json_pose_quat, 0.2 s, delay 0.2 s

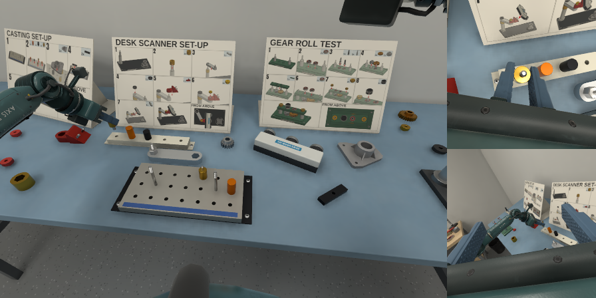R 370 -86 473, 71 70 -7, 68 -70 -22, 110. L 715 269 91, 50 -36 -79, -58 -81 0, 21. Base. Camera 112 -10 480, 73 -9 -67, -12 -99 0
{"right": {"position": [0.370, -0.086, 0.473], "rotation": [0.330, -0.703, -0.201, -0.597], "gripper": 0.110}, "left": {"position": [0.715, 0.269, 0.091], "rotation": [0.099, 0.900, -0.289, 0.312], "gripper": 0.021}, "base": [0.000, 0.000, 0.000]}

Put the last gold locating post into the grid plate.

{"left": {"position": [0.656, 0.216, 0.142], "rotation": [0.099, 0.902, -0.280, 0.314], "gripper": 0.000}}
